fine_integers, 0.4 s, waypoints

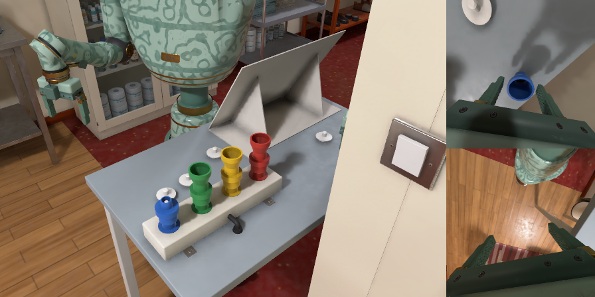R 332 -249 84, 0 0 -100, 0 100 0, 110. L 186 557 43, 0 0 -100, 2 100 0, 67. Base. Camera 1072 511 675, -75 -28 -60, -35 94 -1
33185,-24944,8366,-1,-31410,3,11000,18552,55677,4346,-386,-31398,48,6707,0,0,0

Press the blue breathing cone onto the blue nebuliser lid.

33185,-24968,8354,-1,-31413,-2,11000,18447,55625,3539,-382,-31408,23,6707,-1,-1,0
